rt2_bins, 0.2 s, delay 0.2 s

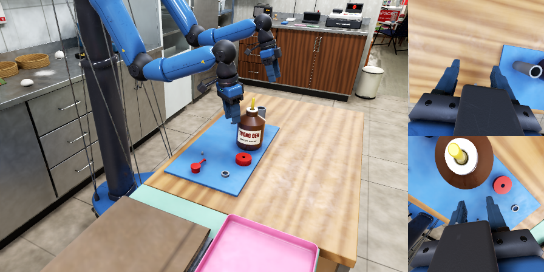R 580 -246 142, 16 7 -98, 67 -74 5, 39. L 677 110 184, 34 -6 -94, -18 -98 0, 60. Base. Camera 764 -1118 578, -27 82 -50, 95 32 1

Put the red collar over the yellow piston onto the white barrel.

0 145 112 105 122 138 148 73 128 128 128 128 128 128 91 128 128 128
